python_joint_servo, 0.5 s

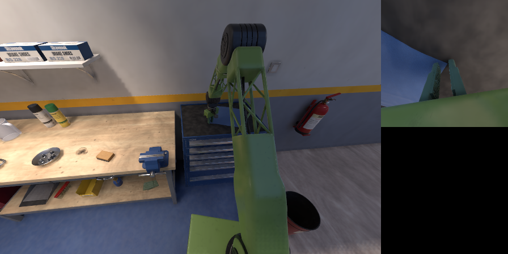R joints -11 44 102 -3 32 -27, 856 155 965, 2 -2 -100, -65 76 -3, 20. Torso joints 724. Base. Head 8 42. Camera 23 206 1652, 74 10 -67, 14 -99 0
arm.servo_j([-0.201, 0.774, 1.787, -0.054, 0.563, -0.463])
arm.gripper.move(0.020)
torso.move(0.724)
base.move(0.000, 0.000, 0.000)
head.move(0.138, 0.732)

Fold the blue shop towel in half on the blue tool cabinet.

arm.servo_j([-0.200, 0.781, 1.789, -0.055, 0.554, -0.462])
head.move(0.140, 0.733)
